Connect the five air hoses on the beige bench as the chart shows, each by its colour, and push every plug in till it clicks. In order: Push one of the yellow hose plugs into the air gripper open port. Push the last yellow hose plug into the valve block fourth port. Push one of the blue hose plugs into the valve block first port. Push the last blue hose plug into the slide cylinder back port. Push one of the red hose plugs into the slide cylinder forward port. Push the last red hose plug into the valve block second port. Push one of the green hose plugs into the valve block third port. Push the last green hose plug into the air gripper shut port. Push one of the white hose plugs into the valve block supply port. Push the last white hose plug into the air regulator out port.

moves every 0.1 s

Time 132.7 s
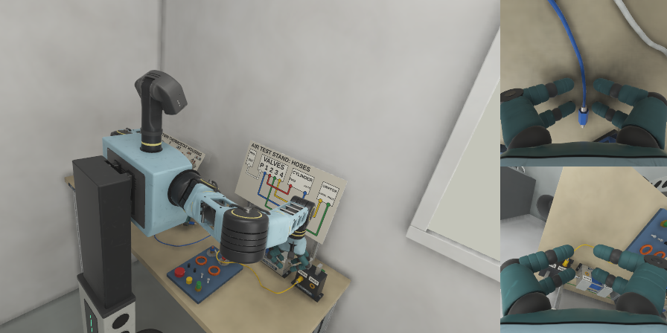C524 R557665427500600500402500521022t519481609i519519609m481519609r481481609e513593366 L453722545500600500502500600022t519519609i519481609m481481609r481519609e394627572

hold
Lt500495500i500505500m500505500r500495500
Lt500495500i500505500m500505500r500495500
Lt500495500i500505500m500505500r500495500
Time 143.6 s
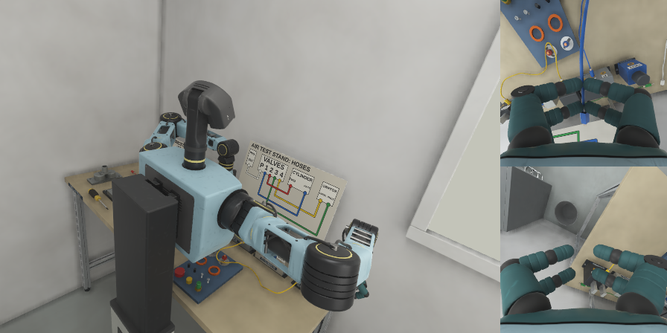C524 R595665405500600500402500521022t519481609i519519609m481519609r481481609e552593344 L496658512500600500453501588000t519507610i519491610m481493610r481508610e430599550

B502492500
B501494500
B501497500
hold
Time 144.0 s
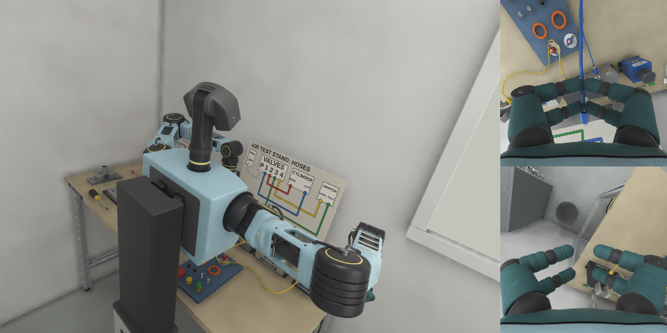C524 R598666403500600500402500521022t519481609i519519609m481519609r481481609e554593343 L499658510500600500453500588000t519507610i519491610m481493610r481508610e433599549

hold
hold
hold
hold
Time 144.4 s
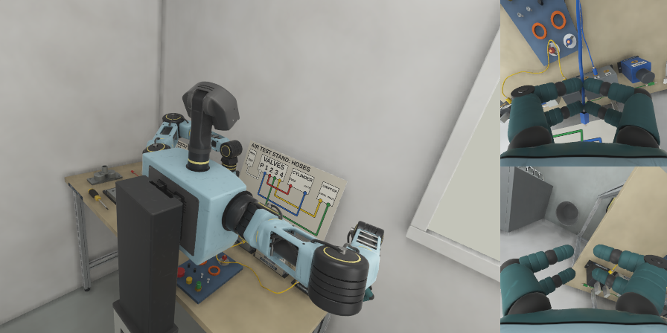C524 R598665403500600500402500521022t519481609i519519609m481519609r481481609e554593343 L499658510500600500453500588000t519507610i519491610m481493610r481508610e433599549

hold
L504500493500499500500
L510500486500498500500r500496498
L520500476500496500500
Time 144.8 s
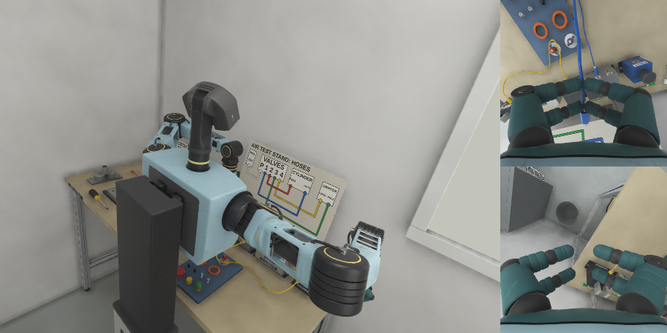C524 R598665403500600500402500521022t519481609i519519609m481519609r481481609e554593343 L500658509500600500453500588000t519507610i519491610m481493610r481508610e435599549

L528499467500495500500
L534499461500494499500
L536499459500493499500e559491489
L537499458500493499500r500496497
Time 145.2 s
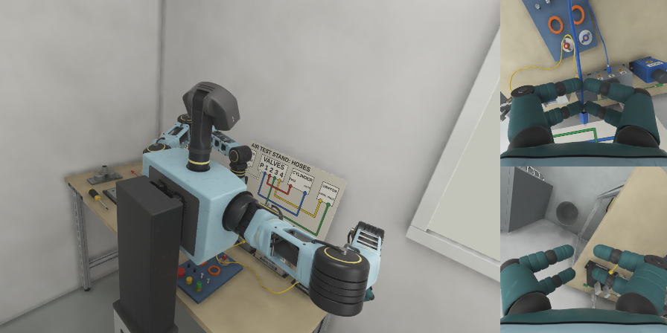C524 R598665403500600500402500521022t519481609i519519609m481519609r481481609e554593343 L509658498500600500448500585000t519507610i519491610m481493610r481508610e451597547

L537499458500493499500i500505497
L537499458499492499500r500495497
L537500458499492499500t500496497m500505496
L538500459499491499500i500506496r500495496e551496471
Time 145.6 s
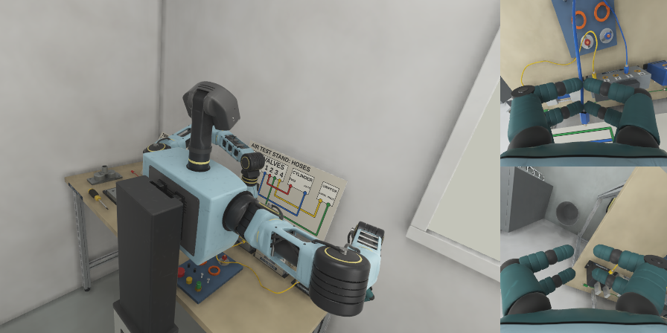C524 R598665403500600500402500521022t519481609i519519609m481519609r481481609e554592343 L521658485499600500441500581000t519507610i519491610m481493610r481508610e469595540

L539500459500490499500
L540500460500489499500
L540501461500489499500
L539510466500491498500
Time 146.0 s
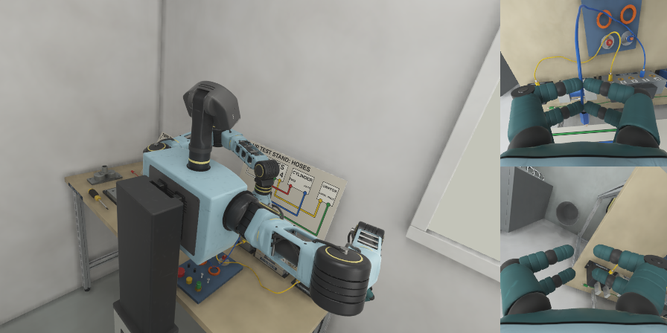C524 R598665403500600500402500521022t519481609i519519609m481519609r481481609e554592343 L533658472499600500433499574000t519507610i519491610m481493610r481508609e483595529

L536521471
L530533478501497497500
L526542484e523518475
L521548489
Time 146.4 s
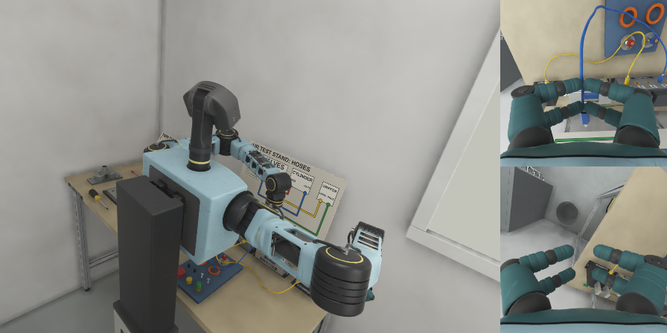C524 R598665403500600500402500521022t519481609i519519609m481519609r481481609e554592343 L543666464500600501429499570000t519507610i519491610m481493609r481508609e493599520

L519551492501500497500
L516553494
L514554496501500497500
L511555498
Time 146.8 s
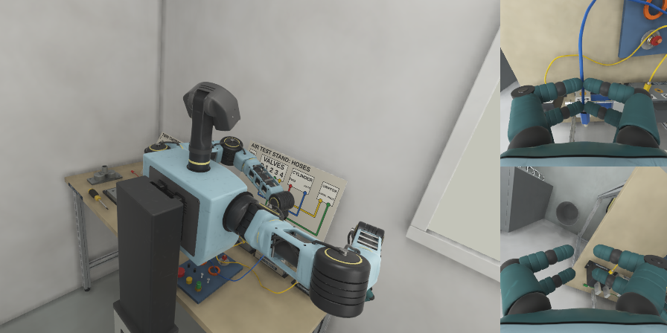C524 R598665403500600500402500521022t519481609i519519609m481519609r481481609e554593343 L549682461501600502429500570000t519507610i519491610m481493609r481508609e497607514

L508556500501500498500
L504557501501500498500
L502556502e501543490
L500549502e497544493
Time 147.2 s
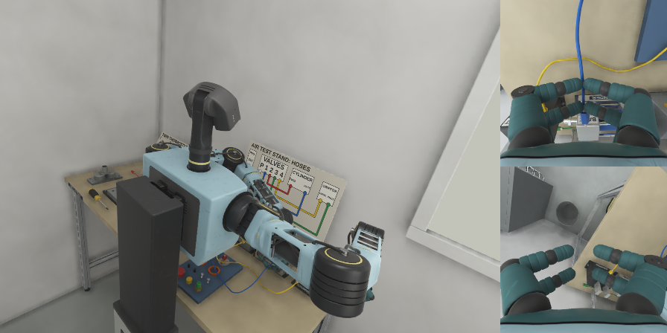C524 R598665403500600500402500521022t519481609i519519609m481519609r481481609e554593343 L552699461503600503429500570000t519507610i519491610m481493609r481508609e499617510

L499539502
L498525502
hold
L498505501
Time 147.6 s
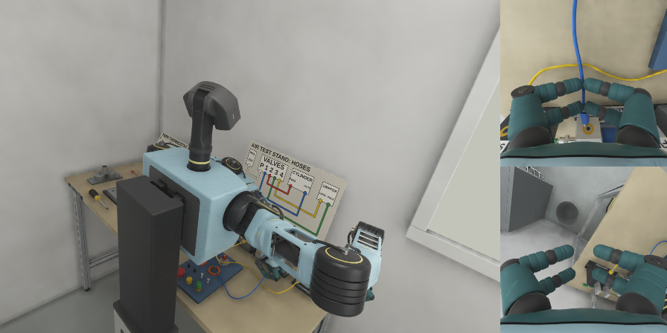C524 R598665403500600500402500521022t519481609i519519609m481519609r481481609e554592343 L552709462503600503429500570000t519507610i519491610m481493609r481508609e498626509

Lt500497498i500504498m500504498r500496498
Lm500503498
L498500500
hold
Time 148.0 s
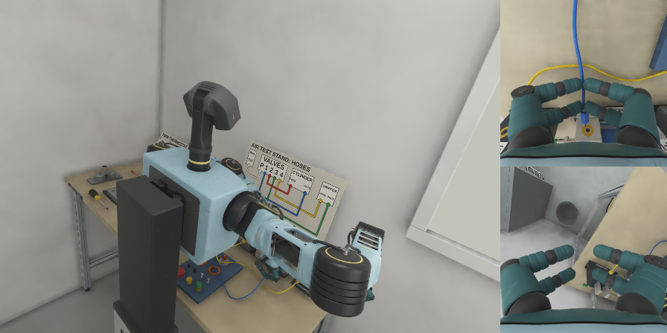C524 R598665403500600500402500521022t519481609i519519609m481519609r481481609e554592343 L552710462503600503429500570000t519507610i519491610m481493610r481508610e498627509

hold
hold
hold
hold
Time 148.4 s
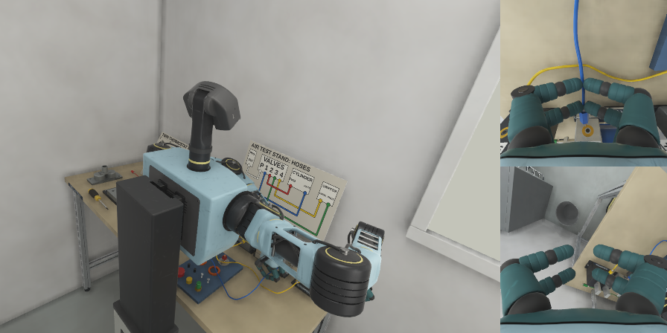C524 R598665403500600500402500521022t519481609i519519609m481519609r481481609e554592343 L552710462503600503429500570000t519507610i519491610m481493610r481508610e498627509

hold
hold
hold
hold
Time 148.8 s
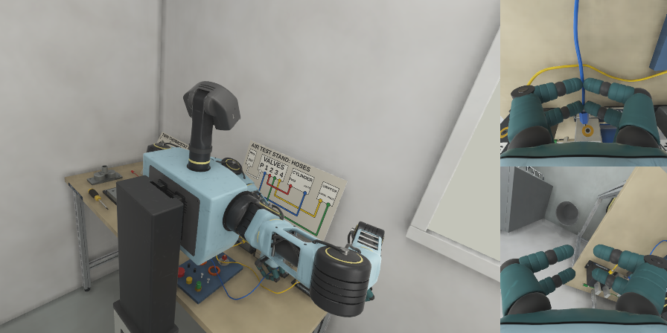C524 R598665403500600500402500521022t519481609i519519609m481519609r481481609e554592343 L552710462503600503429500570000t519507610i519491610m481493610r481508610e498627509

hold
hold
hold
hold
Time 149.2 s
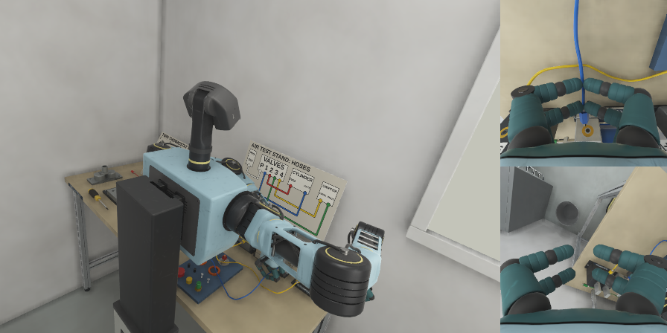C524 R598665403500600500402500521022t519481609i519519609m481519609r481481609e554592343 L552710462503600503429500570000t519507610i519491610m481493610r481508610e498627509

hold
hold
hold
hold
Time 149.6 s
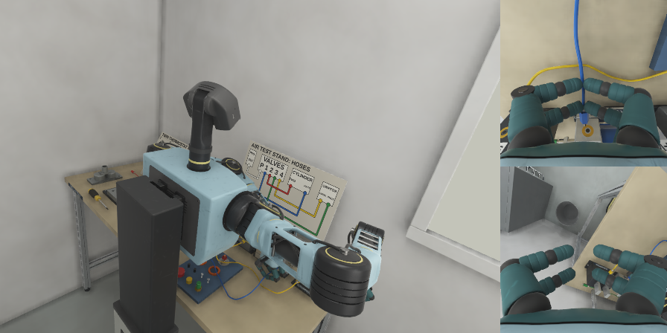C524 R598665403500600500402500521022t519481609i519519609m481519609r481481609e554592343 L552710462503600503429500570000t519507610i519491610m481493610r481508610e498627509

hold
hold
L499499502
L499499504501500500500
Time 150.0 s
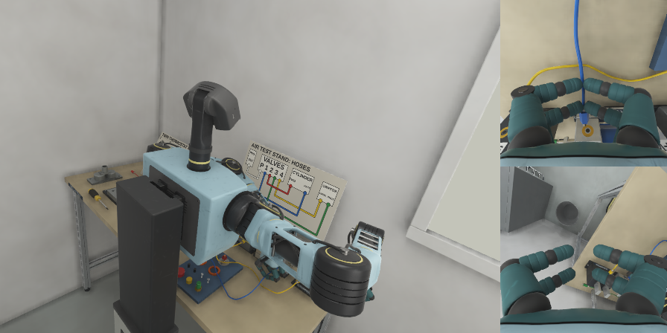C524 R598665403500600500402500521022t519481609i519519609m481519609r481481609e554592343 L552710462503600503429500570000t519507610i519491610m481493610r481508610e498627509

L500498506
L500498507
L500498507501500499500
L500498506
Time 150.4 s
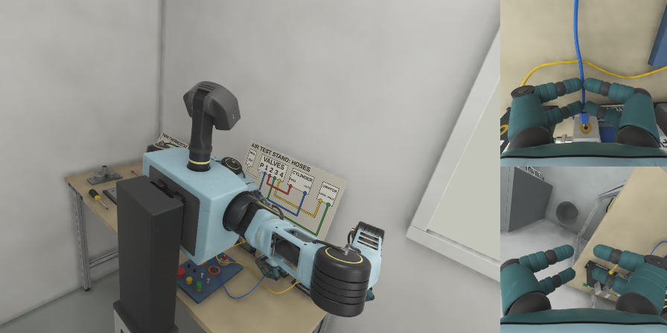C524 R598665403500600500402500521022t519481609i519519609m481519609r481481609e554592343 L552709464503600504429500570000t519507610i519491610m481493610r481508610e498626510

L500499504
hold
hold
hold
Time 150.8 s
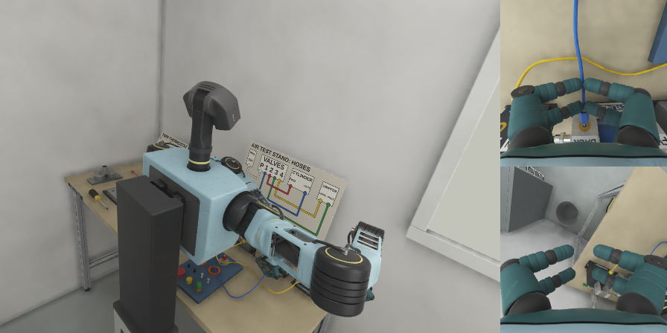C524 R598665403500600500402500521022t519481609i519519609m481519609r481481609e554592343 L553709465504600504429500570000t519507610i519491610m481493610r481508610e497626510

hold
hold
hold
hold
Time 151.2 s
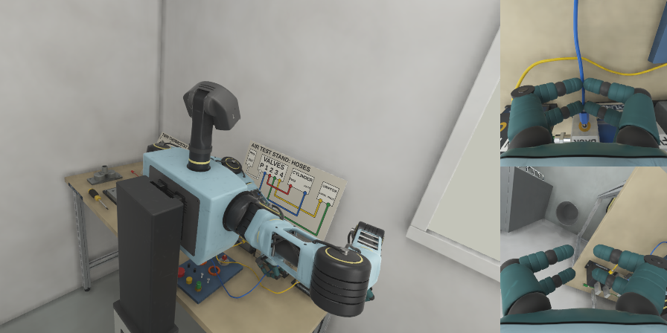C524 R598665403500600500402500521022t519481609i519519609m481519609r481481609e554592343 L553709465504600504429500570000t519507610i519491610m481493610r481508610e497626510

hold
hold
hold
hold
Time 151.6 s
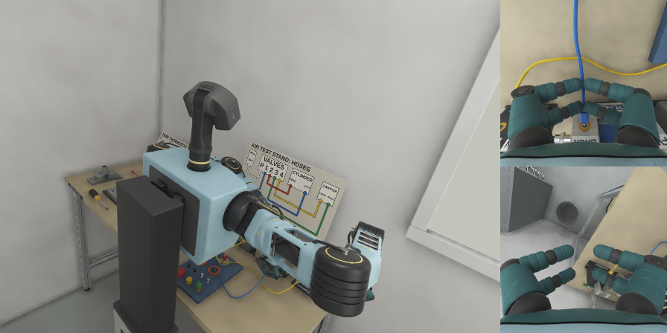C524 R598665403500600500402500521022t519481609i519519609m481519609r481481609e554592343 L553709465504600504429500570000t519507610i519491610m481493610r481508610e497626510

hold
hold
hold
hold
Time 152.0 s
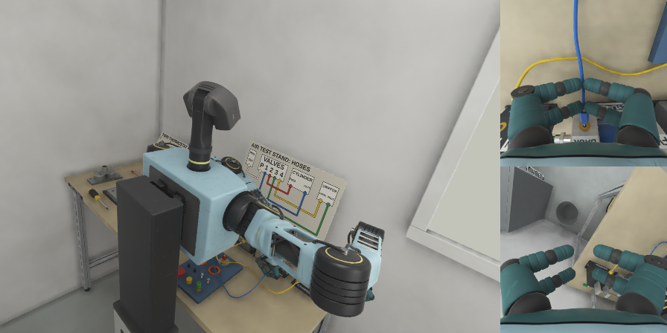C524 R598665403500600500402500521022t519481609i519519609m481519609r481481609e554592343 L553709465504600504429500570000t519507610i519491610m481493610r481508610e497626510

hold
hold
hold
L499499501
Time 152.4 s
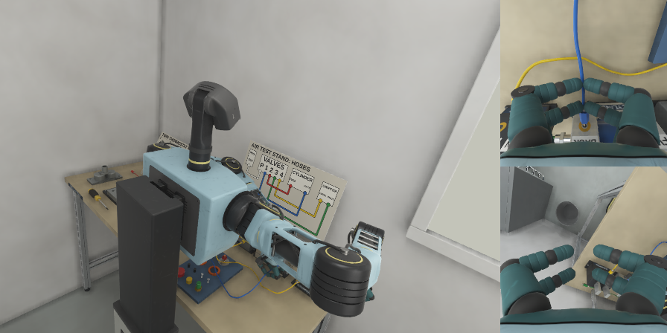C524 R598665403500600500402500521022t519481609i519519609m481519609r481481609e554592343 L553709465504600504429500570000t519507610i519491610m481493610r481508610e497626510

L500499501
L501499502
L501499503
L501499503
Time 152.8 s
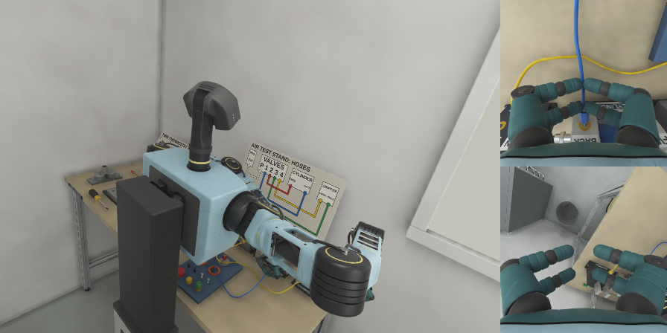C524 R598665403500600500402500521022t519481609i519519609m481519609r481481609e554592343 L553709465504600504429500570000t519507610i519491610m481493610r481508610e497626510

L501499503
L501499503
L501499503
L501499503
